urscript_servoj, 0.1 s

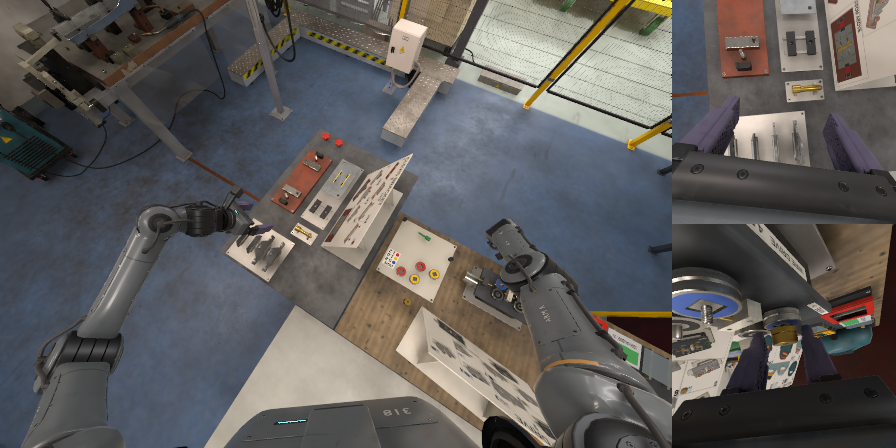R joints 49 34 -142 17 -74 26 -119, 214 -682 100, -70 -36 -62, 45 -89 1, 38. L joints 24 45 -27 99 -66 -25 -127, 524 229 249, 37 -41 -84, -77 -64 -3, 94. Torso joints 682. Camera 216 -4 931, 36 -3 -93, -8 -100 0
servoj([0.8531, 0.5998, -2.4706, 0.3053, -1.2842, 0.4606, -2.0713]) # right
rq_move(151) # right
servoj([0.4122, 0.7804, -0.4789, 1.7241, -1.1459, -0.4390, -2.2238]) # left
rq_move(0) # left
set_torso([0.682])

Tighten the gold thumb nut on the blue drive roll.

servoj([0.8530, 0.5993, -2.4716, 0.3050, -1.2838, 0.4611, -2.0711]) # right
rq_move(145) # right
